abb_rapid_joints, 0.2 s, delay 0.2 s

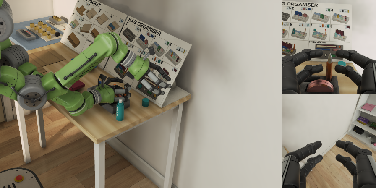R joints 15 -18 58 87 136 89 -98, 584 -412 227, 66 -49 -57, -60 -80 0, 30, tips 18 -23 146, 18 23 147, -18 23 146, -18 -23 147. L joints -59 16 27 32 64 79 -6, 575 -172 98, 99 13 -4, 14 -99 2, 24, tips 18 20 131, 18 -19 131, -18 -20 131, -18 20 131. Torso joints 638. Base. Camera -134 -1261 878, 50 69 -53, 83 -56 6
T_ROB_R: MoveAbsJ [14.9,-17.9,57.6,87.2,135.5,88.6,-98.1], vmax, fine, tool0;
T_ROB_R: g_MoveTo 29.7;
T_ROB_R: Set_thumb [18.4,-23.0,146.3];
T_ROB_R: Set_index [18.4,22.8,146.7];
T_ROB_R: Set_middle [-18.4,23.1,146.4];
T_ROB_R: Set_ring [-18.4,-23.3,146.8];
T_ROB_L: MoveAbsJ [-58.6,15.5,27.0,32.5,63.6,78.6,-5.7], vmax, fine, tool0;
T_ROB_L: g_MoveTo 23.5;
T_ROB_L: Set_thumb [18.4,20.0,130.7];
T_ROB_L: Set_index [18.4,-19.5,130.7];
T_ROB_L: Set_middle [-18.4,-19.8,130.5];
T_ROB_L: Set_ring [-18.4,20.4,130.9];
Set_torso [638.0];
Set_base [0.0,0.0,0.0];

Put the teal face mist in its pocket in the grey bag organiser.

T_ROB_R: g_MoveTo 30.0;
T_ROB_R: Set_index [18.4,23.1,146.8];
T_ROB_R: Set_ring [-18.4,-22.9,146.7];
T_ROB_L: MoveAbsJ [-58.7,13.6,29.4,34.2,64.6,78.6,-8.0], vmax, fine, tool0;
T_ROB_L: g_MoveTo 23.6;
T_ROB_L: Set_thumb [18.4,19.5,130.7];
T_ROB_L: Set_index [18.4,-19.7,130.3];
T_ROB_L: Set_middle [-18.4,-20.3,130.1];
T_ROB_L: Set_ring [-18.4,20.2,131.0];
Set_base [0.1,-0.1,0.0];
